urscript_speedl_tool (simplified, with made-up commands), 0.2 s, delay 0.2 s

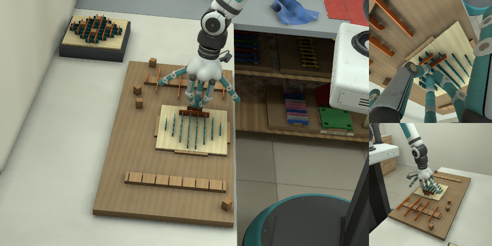R 110 986 1327, -12 99 -10, -12 -12 -99, 9, tips 0 -12 147, 113 -37 129, 7 10 147, -8 10 147, -112 -36 129. Camera 1068, 5 63 78, 100 -7 0

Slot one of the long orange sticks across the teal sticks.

speedl(in_tool([0.019, -0.148, -0.023, 0.13, 0.03, 1.19]), a=5)
rq_move(241)
set_thumb([0.000, 0.000, 0.000])
set_index([0.000, 0.000, 0.000])
set_middle([0.000, 0.000, 0.000])
set_ring([0.000, 0.000, 0.000])
set_little([0.000, 0.000, 0.000])
